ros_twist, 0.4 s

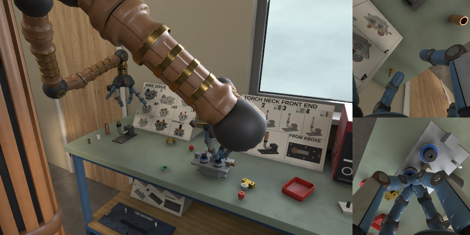R 579 -205 109, 1 0 -100, 98 19 1, 4, tips 0 -12 176, 13 -4 177, 4 11 177, -12 8 177. L 538 547 165, 0 0 -100, -90 -44 0, 51, tips 0 35 179, 145 0 158, 0 -35 179, -145 0 158. Base. Camera -91 -793 606, 57 74 -35, 79 -61 -1

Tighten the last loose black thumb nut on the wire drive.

right_twist: {linear: {x: 0.000, y: 0.000, z: 0.006}, angular: {x: 0.00, y: 0.00, z: 0.00}}
right_gripper: {position: 0.032}
right_thumb: {thumb_x: 0.000, thumb_y: -0.072, thumb_z: 0.029}
right_index: {index_x: 0.095, index_y: -0.001, index_z: 0.045}
right_middle: {middle_x: 0.001, middle_y: 0.098, middle_z: 0.046}
right_ring: {ring_x: -0.099, ring_y: 0.001, ring_z: 0.045}
left_twist: {linear: {x: 0.000, y: 0.000, z: 0.000}, angular: {x: 0.00, y: 0.00, z: 0.00}}
left_gripper: {position: 0.051}
left_thumb: {thumb_x: 0.000, thumb_y: 0.000, thumb_z: 0.000}
left_index: {index_x: 0.000, index_y: 0.000, index_z: 0.000}
left_middle: {middle_x: 0.000, middle_y: 0.000, middle_z: 0.000}
left_ring: {ring_x: 0.000, ring_y: 0.000, ring_z: 0.000}
cmd_vel: {linear: {x: 0.000, y: 0.000}, angular: {z: 0.000}}
